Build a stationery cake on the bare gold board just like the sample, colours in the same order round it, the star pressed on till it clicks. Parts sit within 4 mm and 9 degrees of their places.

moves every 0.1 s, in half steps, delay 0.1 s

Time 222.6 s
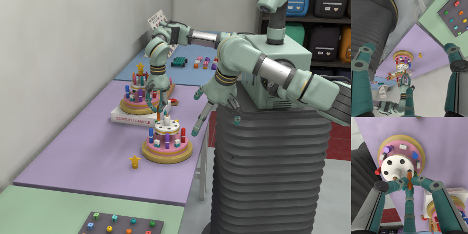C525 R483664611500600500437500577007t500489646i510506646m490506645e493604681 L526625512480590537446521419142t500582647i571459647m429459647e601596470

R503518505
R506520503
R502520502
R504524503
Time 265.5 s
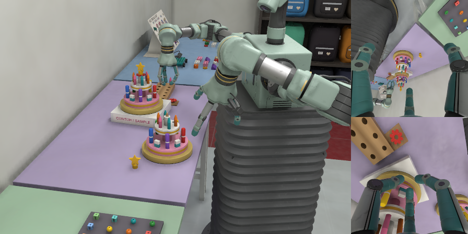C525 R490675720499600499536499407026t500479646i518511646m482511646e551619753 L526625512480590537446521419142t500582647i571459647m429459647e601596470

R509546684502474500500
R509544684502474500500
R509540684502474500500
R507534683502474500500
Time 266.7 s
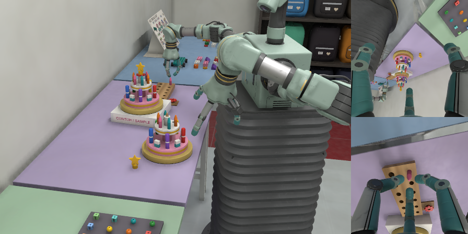C525 R492688786500600499563500423026t500479646i518511646m482511646e555621754 L526625513480591537446521419142t500582647i571459647m429459647e601596470

R502496498
hold
R502498498
R501510496
R501524496502500500500
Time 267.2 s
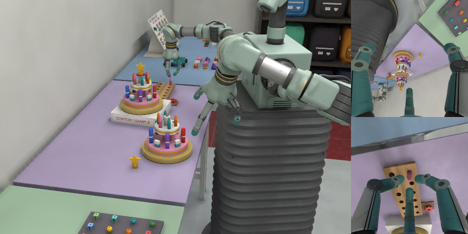C525 R492688786500600500563500423026t500479646i518511646m482511646e555621754 L526625513480591537446521419142t500582647i571459647m429459647e601596470

R501532494
R501532496
R500526498
R500520498
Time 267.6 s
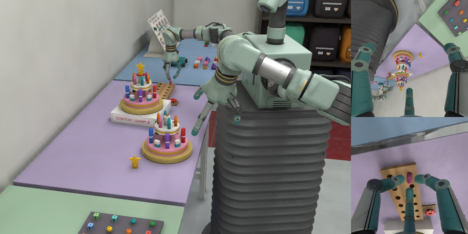C525 R492693786500600500563501423026t500479646i518511646m482511646e554623754 L526625512480591537446521419142t500582647i571459647m429459647e601596470

R502512500
R502504498
hold
Rt500504500i497498500m503498500
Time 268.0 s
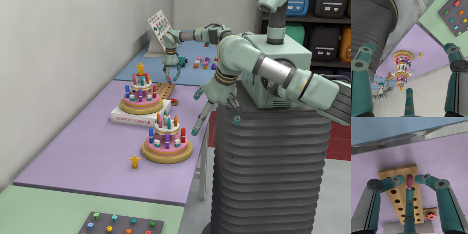C525 R492696786500600500563501423026t500479646i518511646m482511646e554624754 L526625513480591537446521419142t500582647i571459647m429459647e601596470

Ri496498500m504497500
Rt500505500i496498500
Rt500504500i496498500m504497500
Rt500504500i496497500m504498500
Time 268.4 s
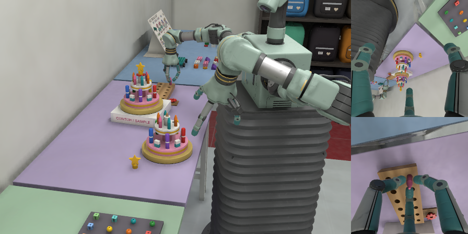C525 R492696786500600500563501423017t500484646i515509647m486508647e554624754 L526625512480591537446521419142t500582647i571459647m429459647e601596470

Rt500504500i496497500m504498500
Rt500504500i496497500m505498500
Rt500501500i499499500m501499500
Rt500505497i492496495m507495495
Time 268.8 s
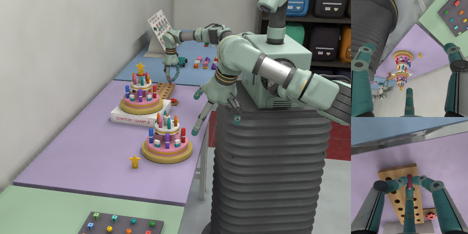C525 R492695786499600500563501423010t500488647i512507647m489507648e554624754 L526625512480591537446521419142t500582647i571459647m429459647e601596470

Rt500510494i486492491m514492491
Rt500514492i482490488m518490488
Rt500513493i484491489m517491489
hold
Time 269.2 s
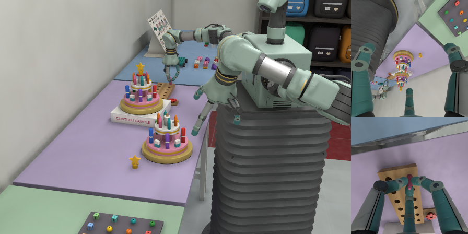C525 R492696786500600500563501423007t500489646i510506646m490506646e554624754 L526625513480591537446521419142t500582647i571459647m429459647e601596470

Ri484491490
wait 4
R503496496
hold
R503496496
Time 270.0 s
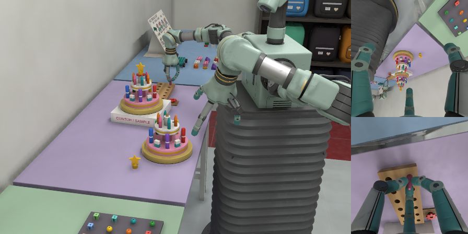C525 R492695786500600500563501423007t500489646i510506646m490506646e554623754 L526625513480591537446521419142t500582647i571459647m429459647e601596470

hold
hold
R502478498
R503454496
R502414486500498500500
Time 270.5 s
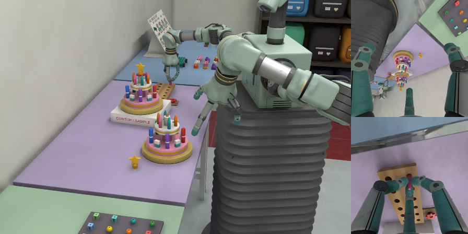C525 R492694785500600501563501423007t500489646i510506646m490506646e555623754 L526625513480591537446521419142t500582647i571459647m429459647e601596470

R503382470500494500500
R505362432500488500500
R505362391500482500500
R509392356500476498500
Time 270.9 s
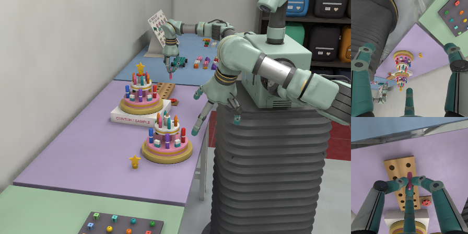C525 R492673776499600501568501426007t500489646i510506646m490506646e560618756 L526625513480591537446521419142t500582647i571459647m429459647e601596470

R508426333500472498500
R510464321498468498500
R509484317498468500500
R511496315498468500500
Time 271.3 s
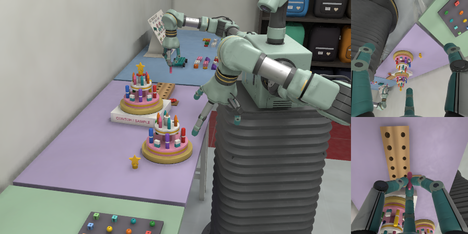C525 R493663752499600501578501437007t500489646i510506646m490506646e563616756 L526625512480591537446521419142t500582647i571459647m429459647e601596470

R511498315498468500500e453496488 Le500500500
R511500315498466498500
R511500315496466497500
R509500315496468497500
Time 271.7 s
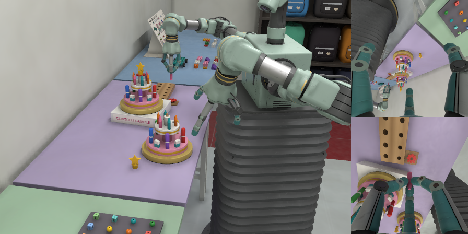C525 R495663717499600501589501455007t500489646i510506646m490506646e554616754 L526625512480591537446521419142t500582647i571459647m429459647e601596470

R511500315496468497500m516490489
R509500317498468500500
R511498317498468500500
R511498317498468500500
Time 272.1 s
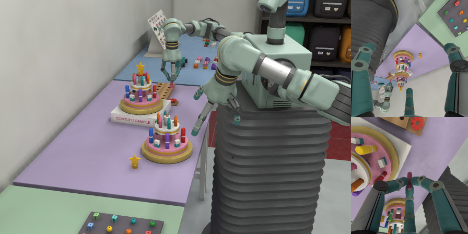C525 R496663690499600501595501470007t500489646i510505646m490506646e534617744 L526625512480591537446521419142t500582647i571459647m429459647e601596470

R511498319498468500500
R511498319498468500500
R511498319498468500500
R511498319498468500500
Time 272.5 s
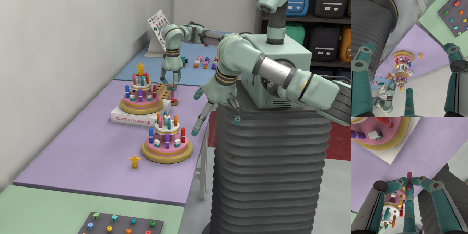C525 R497663656500600500600500491007t500489646i510506646m490506646e511618723 L526625512480591537446521419142t500582647i571459647m429459647e601596470

R510498321498468500500
R511498328498470500500m515489490
R509498339498470500500
R508498374498476500500
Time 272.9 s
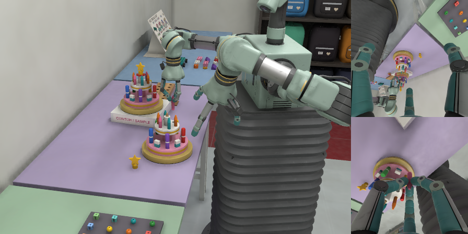C525 R498663630500600500600500507007t500489646i510506646m490506646e496617695 L526625512480591537446521419142t500582647i571459647m429459647e601596470

R506498412498484502500
R505498454498492502500
R503498482
hold
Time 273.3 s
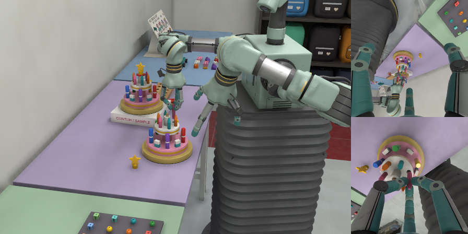C525 R499664614500600500599500516007t500489646i510506646m490506646e493616684 L526625512480590537446521419142t500582647i571459647m429459647e601596470

hold
hold
hold
hold
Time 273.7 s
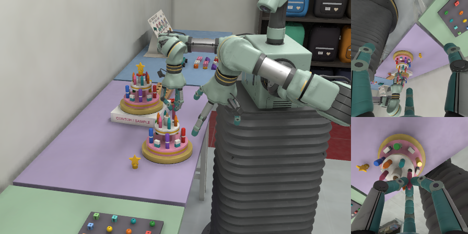C525 R499664614500600500599500516007t500489646i510506646m490506646e493617683 L526625512480591537446521419142t500582647i571459647m429459647e601596470

hold
R503498507
hold
hold
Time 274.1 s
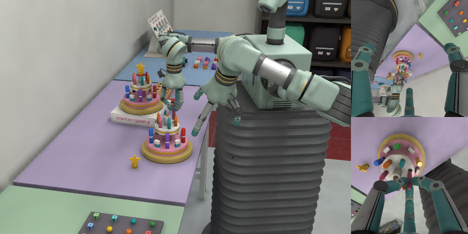C525 R499664615500600500599500516007t500489646i510506646m490506646e493617684 L526625512480590537446521419142t500582647i571459647m429459647e601596470

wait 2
R502504502
R501512504500500502500
R501518504
R501520504
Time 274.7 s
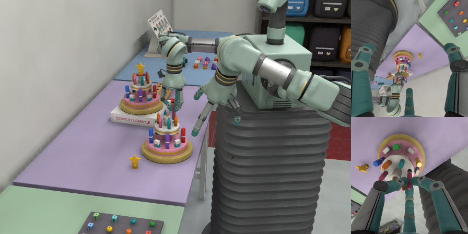C525 R499665615499600500599501516007t500489646i510506646m490506646e493618684 L526625512480590537446521419142t500582647i571459647m429459647e601596470

R502520502
R502522502
R502524502
R502522502
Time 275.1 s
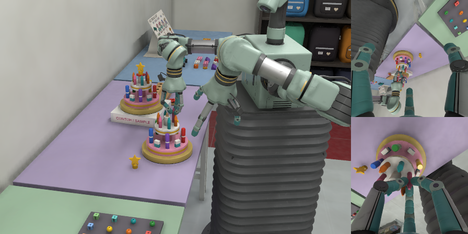C525 R499669615499600500599501516007t500489646i510506646m490506646e493621685 L526625512480590537446521419142t500582647i571459647m429459647e601596470

R504514503
hold
hold
hold
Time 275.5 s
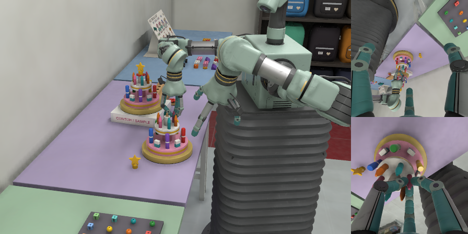C525 R499671615499600500599501516007t500489646i510506646m490506646e493622685 L526625512480590537446521419142t500582647i571459647m429459647e601596470

Rt500510495i489493494m511491493
Rt500503498i496498498m504497498
Rt500499500i501500500m499500500
Rt500498500i502501500m498501500
Rt500497500i503502500m498502500
hold
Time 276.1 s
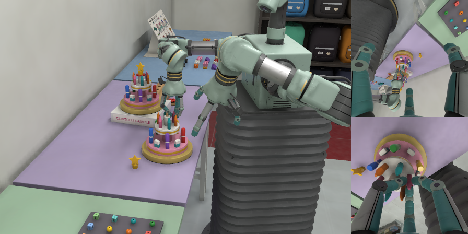C525 R499671615499600500599501516013t500486646i512507646m488507646e493622685 L526625512480590537446521419142t500582647i571459647m429459647e601596470

Rm498501500
Rt500499500i501501500
R502496502t500499500i501501500
R502480502m499501500
R502460502t500495500i504502500m496503500
R501446504t500487500i511506500m489507500
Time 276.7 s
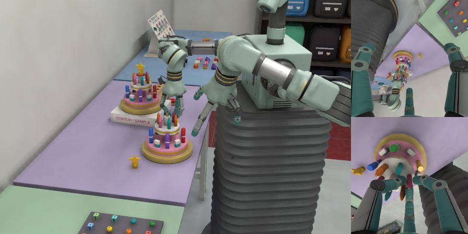C525 R499670615499600500599501516018t500483646i514508646m486508646e493620685 L526625512480590537446521419142t500582647i571459647m429459647e601596470

R500442510500502500500t500485500i514508500m486508500
R492458537500512500500
R484476572500524500500m494503500
R475492618500540500500
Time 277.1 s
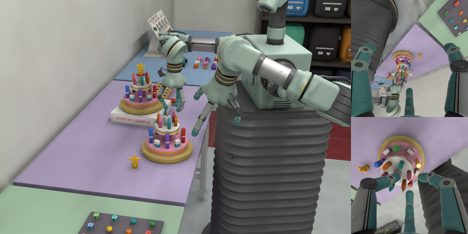C525 R497662620499600500599501511049t500468646i528516646m472516646e494615689 L526625512480590538446521419142t500582647i571459647m429459647e601596470

R469498653500550500500
R470498673500558500500
R473498680502560500500
R481498679502562500500
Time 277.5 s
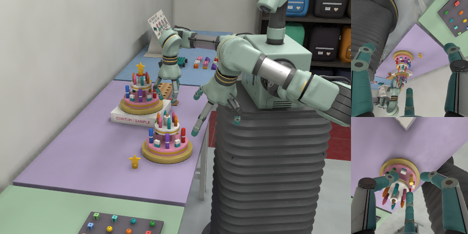C525 R493662643499600500599501484050t500467646i529517646m471517646e505616715 L526625512480590537446521419142t500582647i571459647m429459647e601596470

R486498678502560500500
R492498679500560500500
R495504682500560498500
R503526683500562498500
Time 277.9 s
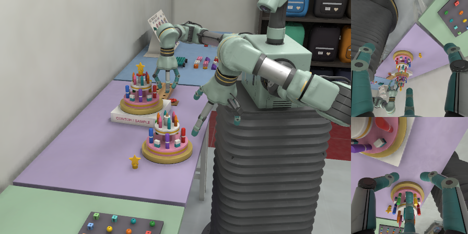C525 R490662672499600500587501451050t500467646i529517646m471517646e524616737 L526625512480590538446521419142t500582647i571459647m429459647e601597470

R507556681500562498500
R516596681502562500500
R520626679502560500500
R525644674502558500500
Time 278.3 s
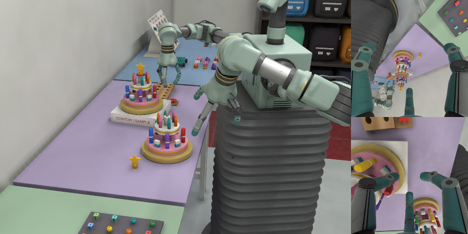C525 R491672703500600500564500423050t500467646i529517646m471517646e546621751 L526625512480590537446521419142t500582647i571459647m429459647e601596470

R528642665502554500500
R526616632502544502500
R522584593502532502500
R512546549
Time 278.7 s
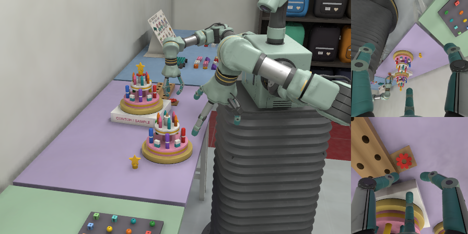C525 R496697730500600500536500407050t500467646i529517646m471517646e559623755 L526625513480591537446521419142t500582647i571459647m429459647e601596470

hold
hold
R502498500
hold
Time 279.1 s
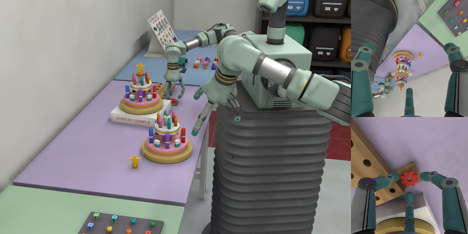C525 R496699733500600501534501406050t500467646i529517646m471517646e561623756 L526625512480591537446521419142t500582647i571459647m429459647e601596470

hold
hold
hold
R501498496
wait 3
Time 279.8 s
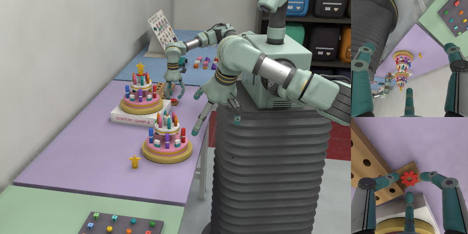C525 R496700733500600501534501406050t500467646i529517646m471517646e560623756 L526625512480591537446521419142t500582647i571459647m429459647e601596470

hold
R502510500498502500500
R504522501
R504528501
R502524500
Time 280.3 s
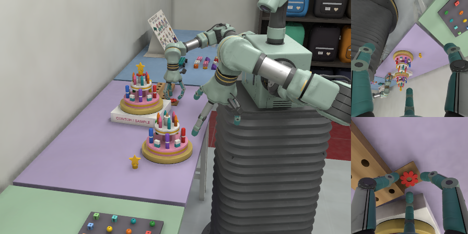C525 R496702733500600500533500406050t500467646i529517646m471517646e560624755 L526625512480591537446521419142t500582647i571459647m429459647e601596470

R502514500
R502506500
hold
Rt500503500i497498500m503498500
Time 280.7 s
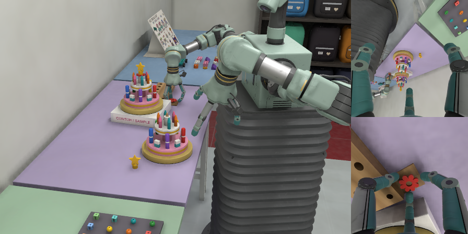C525 R496705733500600500533500406050t500467646i529517646m471517646e560624755 L526625512480591537446521419142t500582647i571459647m429459647e601596470

Rt500504500i496498500m504498500
Rm504498500
Rt500504500i496498500m504498500
Rt500504500m504498500
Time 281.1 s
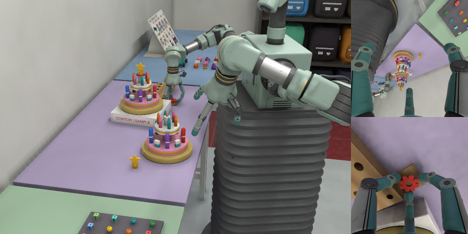C525 R496705733500600500533500406040t500472646i525514646m476514646e560624755 L526625512480591537446521419142t500582647i571459647m429459647e601596470

Rt500504500i497498500m504498500
Rt500501500i499499500m502499500
Rt500503499i494497498m506496498
Rt500505498i492495497m508494496
hold
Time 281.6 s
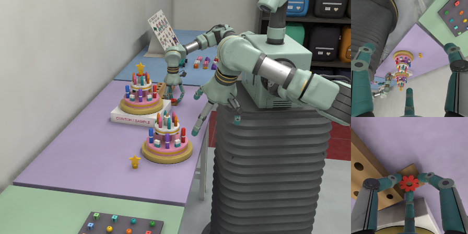C525 R496705733500600500533500406038t500473647i523514646m477514647e560624755 L526625512480591537446521419142t500582647i571459647m429459647e601596470

Rt500507498i492496498m508495497
hold
hold
R502486498i493496497m508494497
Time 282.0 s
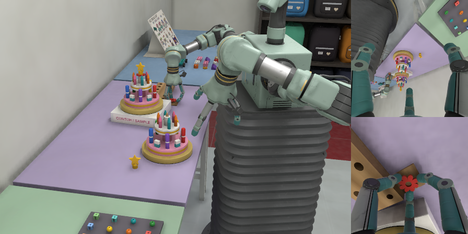C525 R496705733500600500533500406036t500474646i522513646m478513646e560624755 L526625512480591537446521419142t500582647i571459647m429459647e601596470

R501468492500498500500
R501436468500490500500
R500408437500478500500
R498386396500464500500
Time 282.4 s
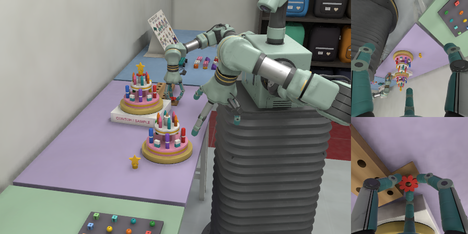C525 R496696729500600500537500407036t500474647i522513646m478513646e560623755 L526625513480591537446521419142t500582647i571459647m429459647e601596470

R495374364500452500500
R497370342500446500500
R497370331500442500500e384486453
R497380329500440500500e372476441
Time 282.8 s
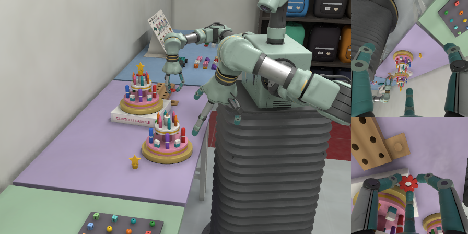C525 R495678708500600500559500419036t500474647i522513646m478513646e547622751 L526625512480591537446521419142t500582647i571459647m429459647e601596470

R497396329500440498500
R499426332500440498500i495496498m507493497
R499456332500442498500
R499480332500442500500
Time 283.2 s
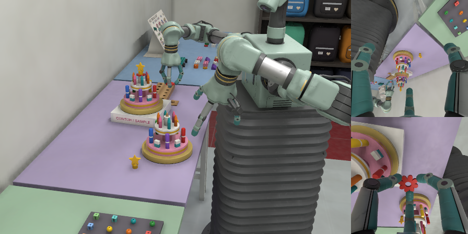C525 R494662679500600501583501445036t500474647i522512646m478513646e524617737 L526625512480591537446521419142t500582647i571459647m429459647e601596470

R497492331498442500500
R497496331498440500500
R499498332498440500500
R499498332498440500500
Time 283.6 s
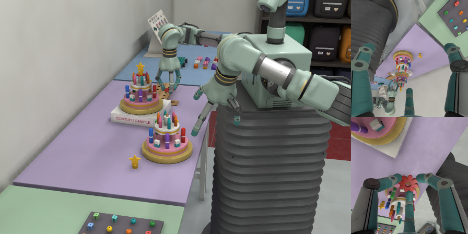C525 R493661647500600501598500480036t500474647i522512646m478513646e505616714 L526625512480591537446521419142t500582647i571459647m429459647e601596470

R498498334500442500500
R497498340498444500500
R497498352498448502500
R498498384498460502500
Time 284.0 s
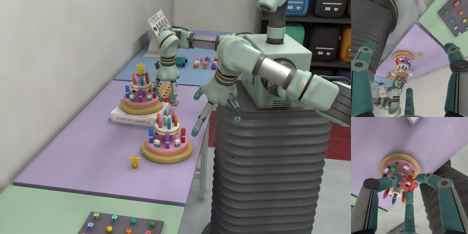C525 R492661619500600501599499513036t500474647i522512646m478513646e494613688 L526625512480591537446521419142t500582647i571459647m429459647e601596470

R500498421498472502500
R502498460
R502498486498494500500
hold
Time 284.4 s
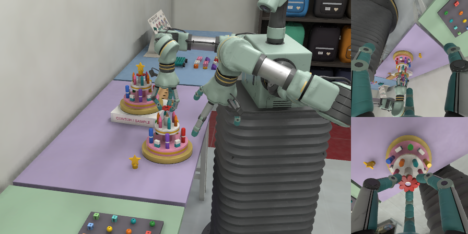C525 R492661608500600501597500526036t500474647i522512646m478513646e492612678 L526625512480590537446521419142t500582647i571459647m429459647e601596470

hold
hold
hold
hold
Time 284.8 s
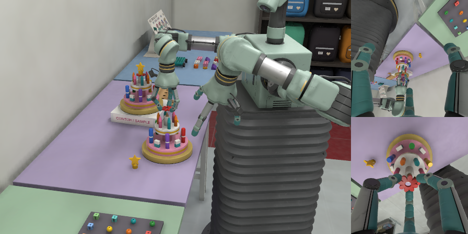C525 R492661608500600500597500526036t500474647i522512646m478513646e492612678 L526625512480590537446521419142t500582647i571459647m429459647e601596470

hold
R501498504t500508497i495498498m507492497
hold
R501498504
hold
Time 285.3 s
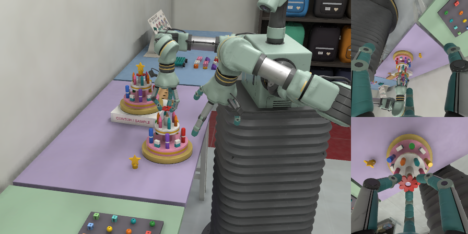C525 R492661609500600500597500526035t500474646i521513646m477512647e492612678 L526625512480590537446521419142t500582647i571459647m429459647e601596470

hold
R505508507495500503500i497497499m507493497
R507518509493502505500
R507524509493502503500
R503522505t500506498i498498499m506494497
